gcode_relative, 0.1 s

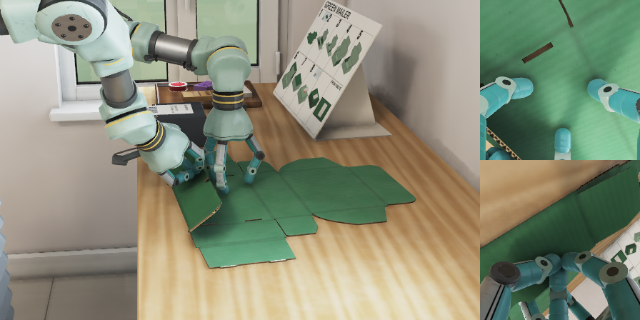R 578 56 827, 48 59 -65, 40 51 76, 1, tips 0 -7 146, 8 5 147, -8 2 146. L 654 68 798, 0 0 -100, 99 11 0, 63, tips 0 39 146, 35 -19 147, -36 -17 147. Base. Camera 495 -1340 1355, 12 93 -34, 99 -13 0

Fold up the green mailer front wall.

T1 G91 G1 X0.0 Y0.0 Z0.0 A0.0 B0.0 C0.0 S5.4
T1 M100 (middle) -1.1 1.9 0.1
T2 G91 G1 X0.0 Y0.0 Z0.0 A0.0 B0.0 C0.0 S67.6
T2 M100 (middle) 1.2 -1.1 -0.1
